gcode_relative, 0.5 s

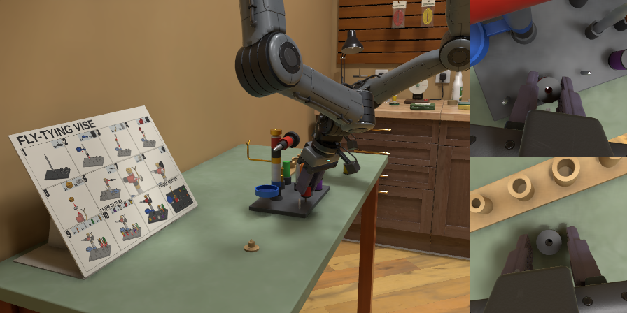R 463 -124 32, 39 27 -88, 58 -82 0, 42. L 176 54 56, 45 13 -88, 29 -96 0, 26. Base. Camera -839 594 424, 92 -32 -24, -33 -94 -3

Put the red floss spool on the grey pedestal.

T2 G91 G1 X0.7 Y1.1 Z-8.9 A0.0 B0.0 C0.0 S21.0
